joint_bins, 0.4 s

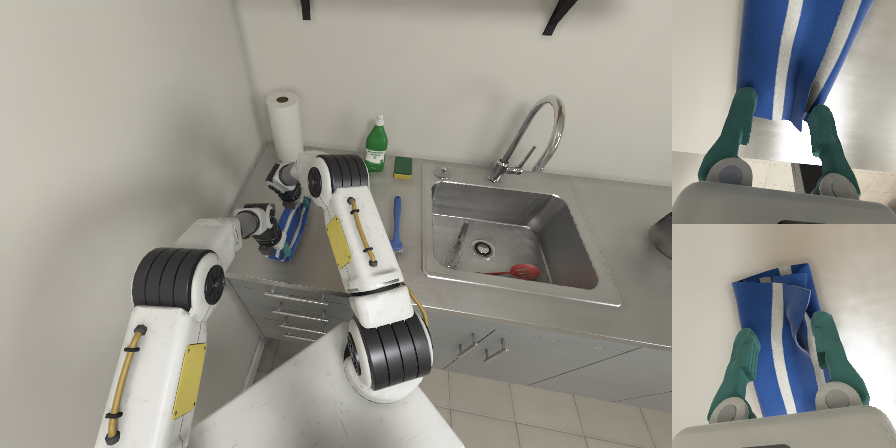R joints 20 62 19 74 -54 38 -108, 610 -310 949, 26 -30 -92, -70 -71 4, 45. L joints -38 61 1 70 4 39 -12, 483 -170 945, 10 -15 -98, -74 -67 3, 44. Torso joints 763. Camera 6 -45 1659, 51 -35 -79, -57 -82 0

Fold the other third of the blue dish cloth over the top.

131 129 129 127 132 139 119 158 134 133 136 122 134 132 123 157 128
